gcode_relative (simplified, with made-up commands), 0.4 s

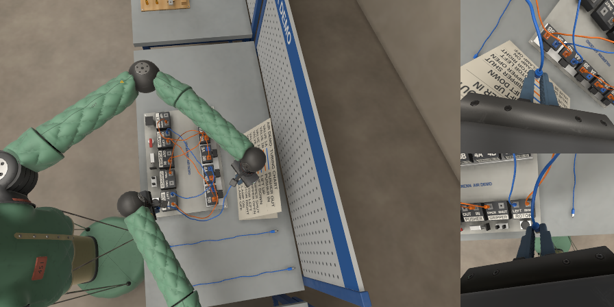R 484 122 1108, 21 3 -98, 15 -99 0, 11. L 831 190 1126, -18 -10 -98, -45 89 -1, 11. Base. Camera 686 -69 2295, 10 31 -95, 99 -15 6

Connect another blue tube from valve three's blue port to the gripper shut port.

T1 G91 G1 X-2.6 Y62.9 Z2.9 A2.3 B-13.1 C2.3 S0.2
T2 G91 G1 X-22.9 Y103.4 Z-4.0 A-6.1 B12.1 C6.6 S0.3
